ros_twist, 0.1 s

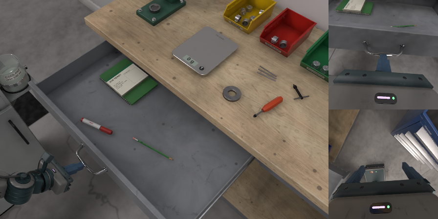R 725 -239 337, 0 0 -100, 0 -100 0, 110. L 201 347 64, 55 56 -62, 71 -70 0, 0. Camera 480 -46 993, 0 56 -83, 100 0 0

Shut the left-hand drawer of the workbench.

right_twist: {linear: {x: 0.000, y: 0.000, z: 0.000}, angular: {x: 0.00, y: 0.00, z: 0.00}}
right_gripper: {position: 0.110}
left_twist: {linear: {x: 0.000, y: 0.000, z: 0.000}, angular: {x: 0.00, y: 0.00, z: 0.00}}
left_gripper: {position: 0.000}
